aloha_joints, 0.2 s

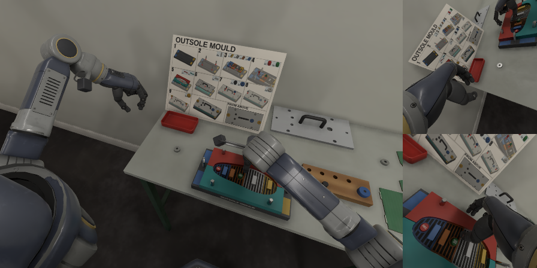R joints 14 46 -72 96 13 -91 62, 486 3 50, -2 0 -100, 100 1 -2, 52, tips 16 12 124, 24 78 126, 7 78 125, -10 41 65, -22 39 59. L joints 71 64 -54 79 83 -92 -47, 486 401 163, 0 0 -100, -71 71 0, 24, tips 15 -27 125, 23 -66 125, 7 -66 125, -10 -40 66, -21 -39 59. Torso joints 570. Base. Camera 106 28 606, 60 22 -77, 34 -94 0
[1.243, 1.117, -0.938, 1.384, 1.454, -1.605, -0.817, 0.25, 0.015, -0.027, 0.125, 0.023, -0.066, 0.125, 0.007, -0.066, 0.125, -0.010, -0.040, 0.066, -0.021, -0.039, 0.059, 0.251, 0.806, -1.263, 1.682, 0.229, -1.592, 1.082, 0.54, 0.016, 0.012, 0.124, 0.024, 0.078, 0.126, 0.007, 0.078, 0.125, -0.010, 0.041, 0.065, -0.022, 0.039, 0.059, 0.570, 0.000, 0.000, 0.000]

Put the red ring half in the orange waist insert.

[1.242, 1.118, -0.938, 1.385, 1.454, -1.606, -0.816, 0.25, 0.015, -0.027, 0.125, 0.023, -0.066, 0.125, 0.007, -0.066, 0.125, -0.010, -0.040, 0.066, -0.022, -0.039, 0.059, 0.259, 0.847, -1.219, 1.688, 0.270, -1.615, 1.042, 0.52, 0.015, 0.014, 0.124, 0.024, 0.078, 0.126, 0.007, 0.078, 0.125, -0.010, 0.040, 0.066, -0.021, 0.039, 0.059, 0.570, 0.000, 0.000, 0.000]
